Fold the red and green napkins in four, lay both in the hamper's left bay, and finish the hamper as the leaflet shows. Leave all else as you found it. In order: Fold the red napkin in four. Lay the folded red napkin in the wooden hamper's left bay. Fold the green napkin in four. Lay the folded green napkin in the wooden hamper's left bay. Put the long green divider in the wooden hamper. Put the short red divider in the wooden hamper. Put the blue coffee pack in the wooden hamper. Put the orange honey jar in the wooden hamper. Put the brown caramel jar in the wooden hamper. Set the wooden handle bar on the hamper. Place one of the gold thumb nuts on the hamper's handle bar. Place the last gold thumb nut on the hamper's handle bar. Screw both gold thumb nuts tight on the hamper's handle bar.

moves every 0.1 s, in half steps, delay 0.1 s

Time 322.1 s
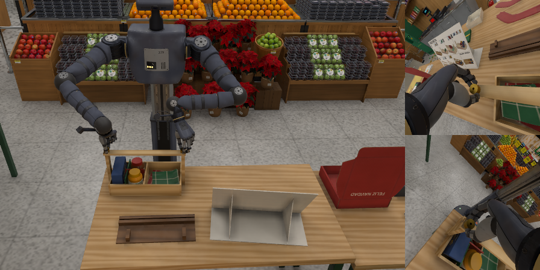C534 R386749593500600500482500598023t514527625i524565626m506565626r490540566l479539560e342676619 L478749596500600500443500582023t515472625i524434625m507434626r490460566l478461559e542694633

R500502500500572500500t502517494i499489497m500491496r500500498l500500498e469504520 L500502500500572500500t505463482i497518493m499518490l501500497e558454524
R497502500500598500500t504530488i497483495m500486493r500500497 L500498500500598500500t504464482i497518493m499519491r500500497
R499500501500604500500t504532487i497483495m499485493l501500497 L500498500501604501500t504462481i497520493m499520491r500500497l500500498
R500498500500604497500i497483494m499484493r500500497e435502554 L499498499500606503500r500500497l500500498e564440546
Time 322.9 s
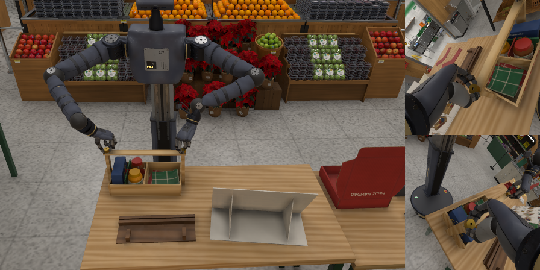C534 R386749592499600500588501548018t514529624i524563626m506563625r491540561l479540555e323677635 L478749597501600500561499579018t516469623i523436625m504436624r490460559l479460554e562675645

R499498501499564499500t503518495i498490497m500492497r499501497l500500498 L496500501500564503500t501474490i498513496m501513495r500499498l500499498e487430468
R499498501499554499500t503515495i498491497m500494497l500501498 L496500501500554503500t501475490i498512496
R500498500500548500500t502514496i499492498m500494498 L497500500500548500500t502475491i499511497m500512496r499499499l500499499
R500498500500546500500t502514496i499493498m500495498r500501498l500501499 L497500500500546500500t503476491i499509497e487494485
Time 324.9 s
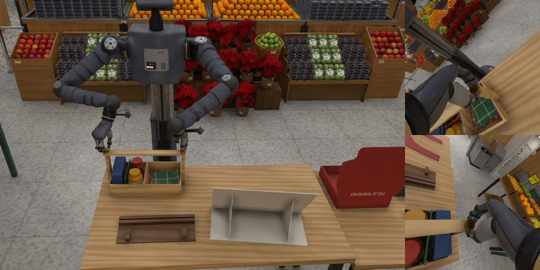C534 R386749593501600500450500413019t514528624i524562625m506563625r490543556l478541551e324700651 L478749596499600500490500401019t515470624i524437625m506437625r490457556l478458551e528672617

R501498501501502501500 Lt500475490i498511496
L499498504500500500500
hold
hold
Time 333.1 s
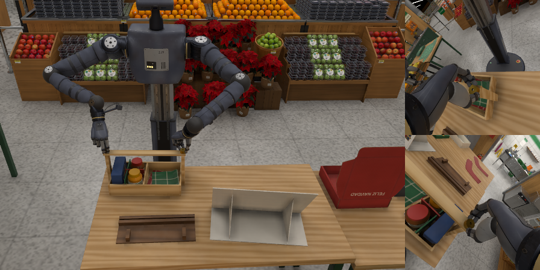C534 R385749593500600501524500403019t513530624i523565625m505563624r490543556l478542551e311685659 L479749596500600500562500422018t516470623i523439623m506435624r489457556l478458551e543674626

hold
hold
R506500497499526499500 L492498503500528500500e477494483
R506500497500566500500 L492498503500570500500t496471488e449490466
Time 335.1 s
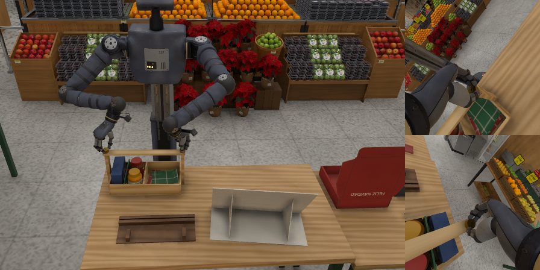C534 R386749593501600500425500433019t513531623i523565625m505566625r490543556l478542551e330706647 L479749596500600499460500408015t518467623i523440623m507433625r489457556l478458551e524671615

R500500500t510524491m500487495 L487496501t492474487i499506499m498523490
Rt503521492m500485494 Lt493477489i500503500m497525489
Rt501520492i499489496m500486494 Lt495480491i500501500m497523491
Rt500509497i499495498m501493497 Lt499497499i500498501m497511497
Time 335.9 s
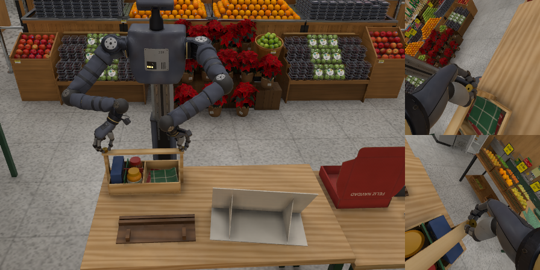C534 R386749592500600500419500441019t521533623i523565624m505570626r490543556l478542551e335708645 L478749596500600500450500413011t515462621i522444622m509427626r489457556l478458551e522671614

Rt498488501i500510501m500507500r500498502l500499502 Lt500513502i501488502m499494499r500502502l500501502
Rt497480501i501517501m501517499r500499504l501498503 Lt500522503i501478503m499485499r500501504l500501503
Rt496482500m501513499r500498507l501498506 Lt500522503i501479503m498483499r500502507l501502505
R500500500t497487500m501507500l500500504 Li501485501m498491499l501501503
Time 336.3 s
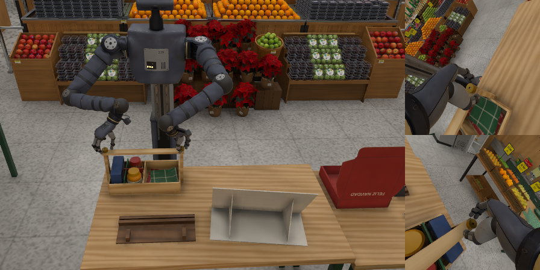C534 R386749593500600500419500441047t518518624i523579626m505582625r490542559l478540553e335709645 L477749596499600500450500413042t515479624i523427625m508416625r490458559l478459553e522670614

Rr500500504l500499503 Lt500508500i500493500m498502500r500500504
Rt499498500r500500502l500500502 Lm499506501r500500502l500500502
Rm500499500r500500502 Lt500502500i500498500r500500502
Rr500500502l500500502 Lm500502500
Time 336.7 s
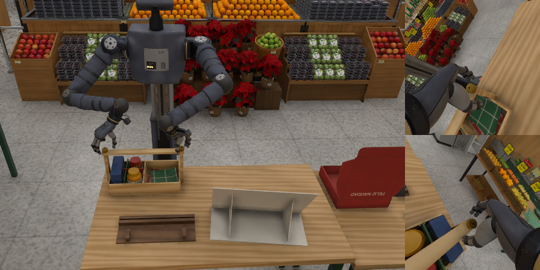C534 R386749593500600500419500441060t516509624i524584625m506585626r490541564l478540558e335709645 L477749596500600500451500413060t515490624i523417625m506414625r490459564l478460557e522671614

Rr500500502 Lr500500502l500500501
Rr500499501
R500498500l501500501 Lr500501501l501500501
R500492500e496488493 L501492501
R500484500e489474483 L501482501l501501501
R499472501500498500500e483458475 L503472503500498500500
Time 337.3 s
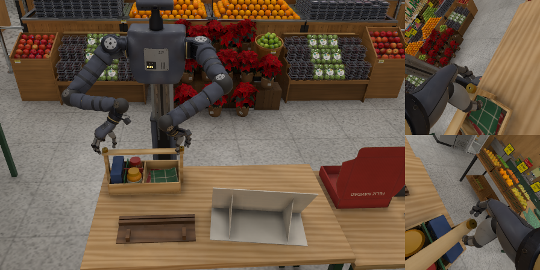C534 R386748592500600500420500441060t516510624i524584625m506584626r490540566l479539560e335708644 L477748596500600500451500413060t515491624i524416625m506416625r490460566l479460559e522670614

R496462504e477446472 L504464504500494500500
R492460509500490500500e470446485 L506460508500484500500
R486464514501478499500e460456506 L509464517500474500500
R485466518501468499500e456464521 L513466521500466500500
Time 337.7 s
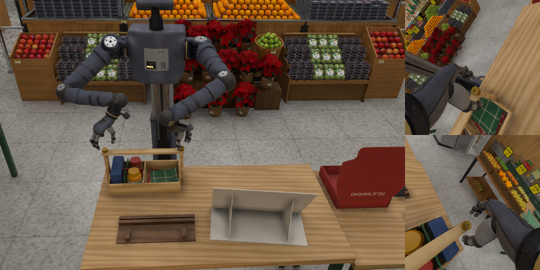C534 R385741593500600500422499438060t516510624i524584625m506584625r490540566l479539560e331698639 L478741597500600500456500410060t515491624i524416625m506416625r490460566l479461559e525666615

R485466521500466500500e455466529 L514466523500462500500
R482466521500466500500e454460533 L516468521500462500500
R480470520500466500500 L516470521501464499500
R482470518500466500500 L513470521501464499500
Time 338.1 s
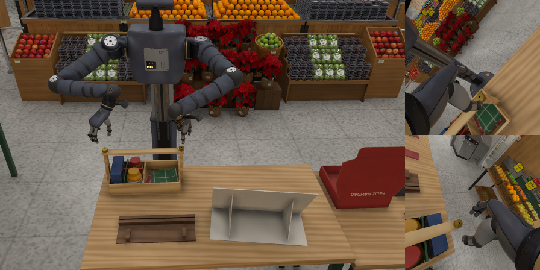C534 R381734597500600500439500421060t516510624i524584625m506584625r490540566l479539560e321690645 L481734601500600499481499402060t515491624i524416625m506416625r490460566l479461559e534664619

R483468520500468500500 L513470521500464500500e543486525
R482466521500468500500 L514468523501464501500e547480529
R485468521500466500500 L516468524501462501500
R487472518500470500500 L513472521500468500500
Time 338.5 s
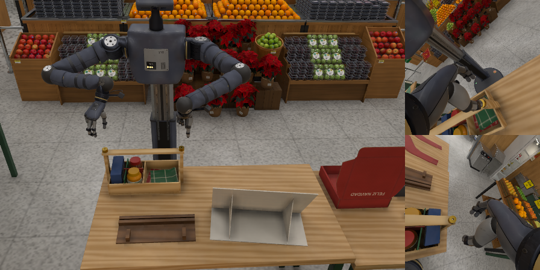C534 R377727601500600500460500408059t516510624i524584625m506584625r490540566l479539560e312681654 L484727606500600500508500400060t515491624i524416625m506416625r490460566l479461559e543660624

R490478513500478500500e476460538 L511478514500476500500
R493486507501488499500 L507488507501486501500
R496496501501494499500
L500502500500498500500
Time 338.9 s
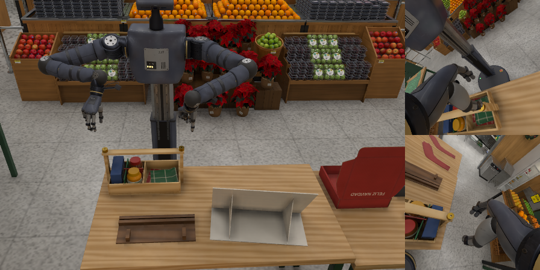C534 R375722605500600500476500403059t516510624i524584625m506584625r490540566l479539560e307673662 L486722609500600500526500403060t515491624i524416625m506416625r490460566l479461559e550658629

R500500497
hold
hold
hold
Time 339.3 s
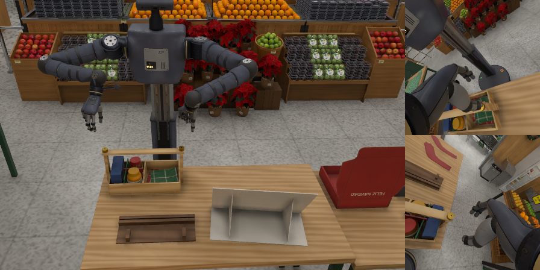C534 R375723604500600500477500403059t516510624i524584625m506584625r490540566l479539560e307673662 L486723609500600500527500404060t515491624i524416625m506416625r490460566l479461559e550658629

hold
hold
hold
hold
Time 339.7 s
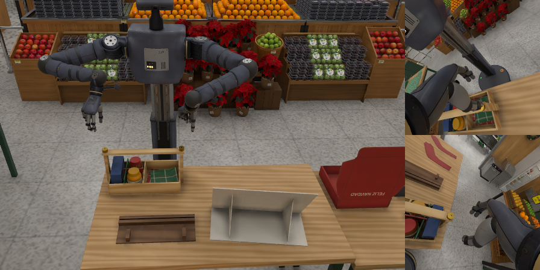C534 R375722604500600500477500403059t516510624i524584625m506584625r490540566l479539560e307673662 L486723609500600500527500404060t515491624i524416625m506416625r490460566l479461559e550658629

hold
hold
hold
hold
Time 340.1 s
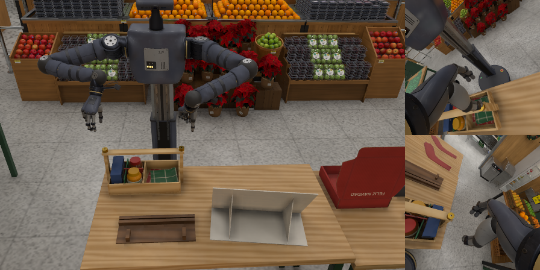C534 R375722604500600500477500403059t516510624i524584625m506584625r490540566l479539560e307673662 L486723609500600500527500404060t515491624i524416625m506416625r490460566l479461559e550658629

done
